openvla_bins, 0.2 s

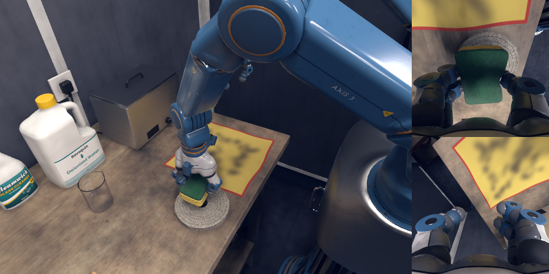R 88 -187 906, 5 78 63, -90 31 -31, 46, tips 0 -35 116, 15 34 117, -15 34 117. L -21 119 740, 5 77 63, 86 29 -42, 49, tips 0 36 116, 15 -36 118, -15 -36 117. Camera 647, -5 -77 -63

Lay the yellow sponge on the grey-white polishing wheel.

128 153 135 129 149 145 89 128 127 129 128 129 128 128 129 128 132 147 129 128 128 128 71 128 126 127 128 130 128 128 130 128
